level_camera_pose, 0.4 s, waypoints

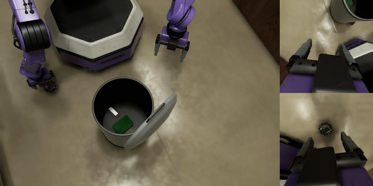R -455 1168 483, -5 99 9, -89 0 -45, 94. L 141 856 480, -5 98 -17, -97 0 26, 94. Camera 1278, 3 94 35, 100 -3 0
R386792371495599509411500455094 L535714370495598483403500526094

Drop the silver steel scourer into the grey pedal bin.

R386804372
